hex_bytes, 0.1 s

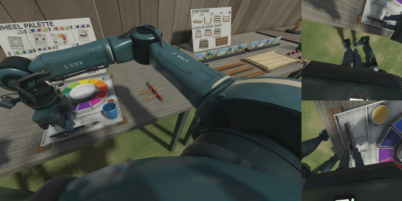R -286 342 210, 0 100 0, -39 0 92, 17. L -392 253 48, 27 96 11, 88 -29 37, 9. Base. Head -39 46. Camera 385, 0 72 70, 100 0 0

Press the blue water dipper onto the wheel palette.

78E8117927FD7FE771D8C800800800800800800E97800800800800800
